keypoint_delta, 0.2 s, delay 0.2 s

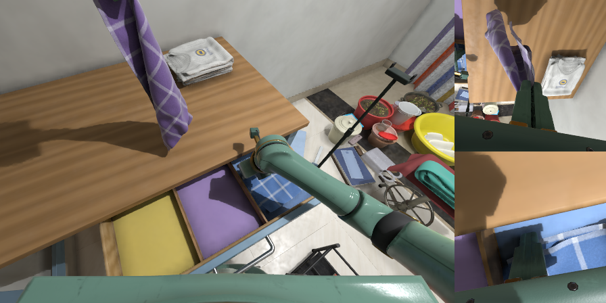R 74 560 292, -16 94 31, 88 0 47, 0. L -164 93 343, 1 93 35, -45 -31 84, 2. Base. Head 0 57. Camera 1274, 0 84 54, 100 0 0

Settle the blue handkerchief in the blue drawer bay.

R501496498500499498500500498 L500500500502502497498499504 B500500500
